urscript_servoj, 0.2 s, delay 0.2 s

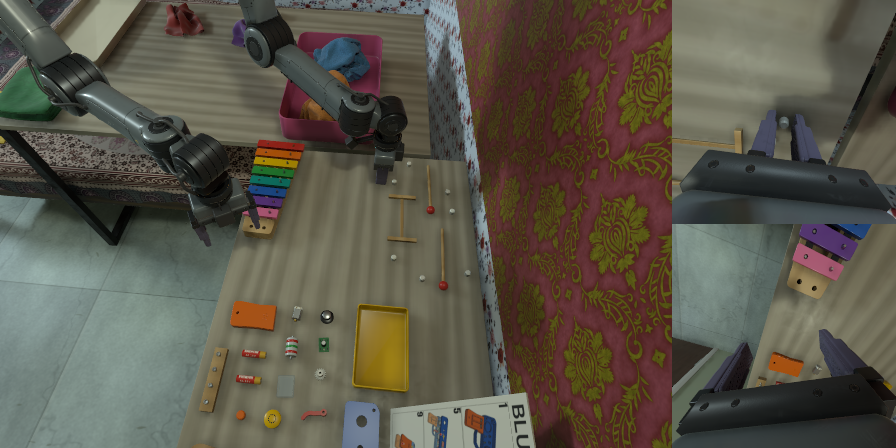R joints 28 -15 -26 66 0 -97 29, 533 32 945, 0 0 -100, 0 100 0, 94. L joints 15 1 25 70 47 -82 -13, 439 449 814, 0 0 -100, -85 53 0, 24. Torso joints 568. Base. Camera 1015 58 1618, -50 22 -84, 41 91 0
servoj([0.4910, -0.2598, -0.4476, 1.1498, -0.0006, -1.7004, 0.5136]) # right
rq_move(0) # right
servoj([0.2703, 0.0174, 0.4374, 1.2212, 0.8164, -1.4307, -0.2269]) # left
rq_move(190) # left
set_torso([0.568])
set_base([0.000, 0.000, 0.0000])

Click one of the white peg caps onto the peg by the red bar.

servoj([0.2708, 0.0165, 0.4389, 1.2199, 0.8153, -1.4284, -0.2267]) # left
rq_move(255) # left
